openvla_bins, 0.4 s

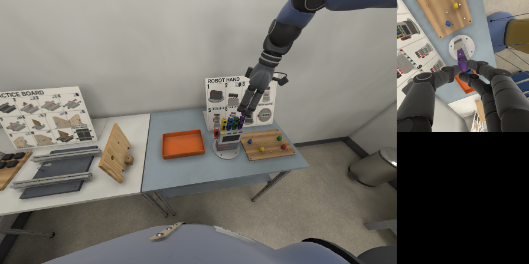R 186 -95 541, -17 68 71, -33 64 -69, 3, tips 0 -16 175, 15 17 178, -15 2 175. Base. Camera 613, 0 -66 -75

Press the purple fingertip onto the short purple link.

127 128 130 119 130 126 0 128 128 128 128 128 128 128 128 128 128 128 128
